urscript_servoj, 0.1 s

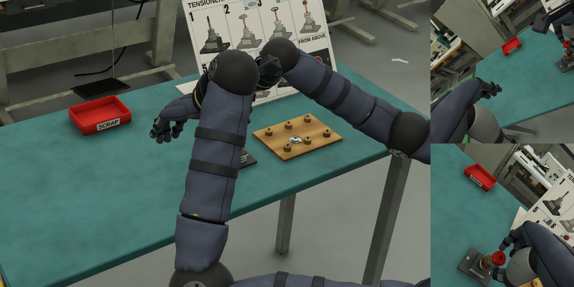R joints 79 -5 -41 58 20 -96 43, 701 0 116, -1 1 -100, 99 -13 -1, 18, tips 15 24 125, 16 70 126, 6 44 74, -10 40 66, -22 39 60. L joints 81 37 -34 100 55 -115 37, 562 241 228, 0 0 -100, -100 0 0, 96, tips 15 12 123, 21 -106 124, 4 -106 125, -13 -107 122, -28 -104 102. Torso joints 549. Base. Camera -95 804 852, 60 -56 -58, -67 -74 3
servoj([1.3711, -0.0890, -0.7079, 1.0039, 0.3472, -1.6811, 0.7422]) # right
rq_move(208) # right
set_thumb([0.015, 0.024, 0.125]) # right
set_index([0.016, 0.070, 0.126]) # right
set_middle([0.006, 0.044, 0.074]) # right
set_ring([-0.010, 0.040, 0.066]) # right
set_little([-0.022, 0.039, 0.060]) # right
servoj([1.4137, 0.6402, -0.5936, 1.7375, 0.9678, -2.0115, 0.6418]) # left
rq_move(0) # left
set_thumb([0.015, 0.012, 0.123]) # left
set_index([0.021, -0.106, 0.124]) # left
set_middle([0.004, -0.106, 0.125]) # left
set_ring([-0.013, -0.107, 0.122]) # left
set_little([-0.028, -0.104, 0.102]) # left
set_torso([0.549])
set_base([0.000, 0.000, 0.0000])

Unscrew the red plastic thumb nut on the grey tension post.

servoj([1.3713, -0.0892, -0.7077, 1.0034, 0.3478, -1.6808, 0.7411]) # right
rq_move(213) # right
set_thumb([0.015, 0.026, 0.125]) # right
set_index([0.016, 0.068, 0.126]) # right
set_ring([-0.010, 0.040, 0.065]) # right
